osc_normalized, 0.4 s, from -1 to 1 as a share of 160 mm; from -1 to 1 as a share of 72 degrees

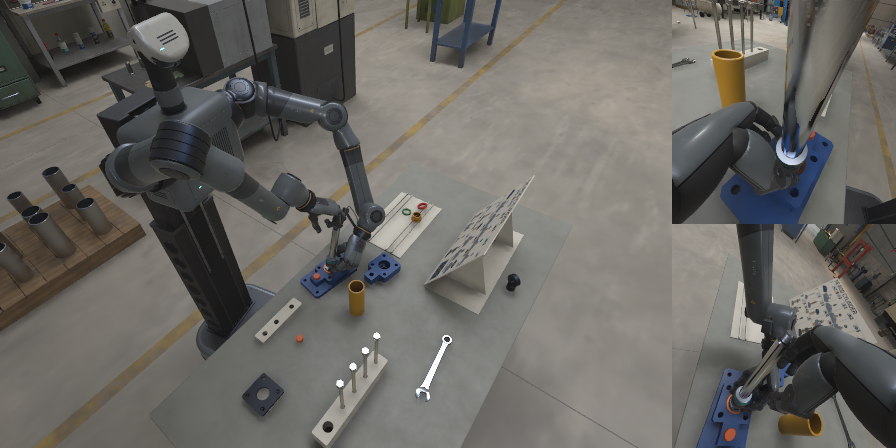R 438 75 1020, 0 -3 -100, 68 74 -2, 35, tips 17 21 124, 26 72 124, 6 72 124, -13 41 67. L 445 77 831, -64 -29 -71, -49 87 9, 18, tips 15 -21 124, 25 -66 124, 6 -45 63, -14 -43 56. Base. Camera 863 -628 1839, -35 62 -70, 90 44 -6

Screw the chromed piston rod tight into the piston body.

[-0.001, -0.021, -0.001, 0.006, 0.016, 0.654, 0.27, 0.000, 0.000, 0.000, 0.000, 0.000, 0.000, 0.000, 0.000, 0.000, 0.000, 0.000, 0.000, 0.000, 0.000, 0.000, 0.000, 0.000, 0.000, 0.94, 0.000, 0.000, 0.000, 0.000, 0.000, 0.000, 0.000, 0.000, 0.000, 0.000, 0.000, 0.000, 0.000, 0.000, 0.000]
